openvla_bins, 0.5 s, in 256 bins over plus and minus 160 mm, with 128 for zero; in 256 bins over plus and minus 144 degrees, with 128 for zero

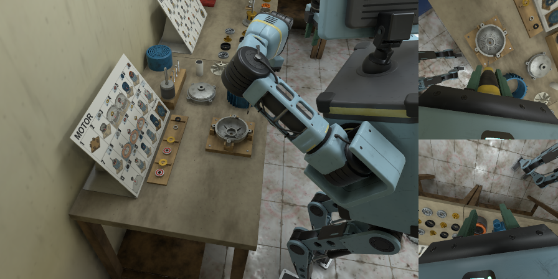R 411 -407 1315, -1 67 74, 25 72 -65, 50. L 164 -195 1137, -25 77 58, -59 -60 54, 29. Base. Camera 927, 1 -67 -74

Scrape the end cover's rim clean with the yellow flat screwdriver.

128 128 128 128 128 128 117 128 127 127 128 129 129 0 128 128 128
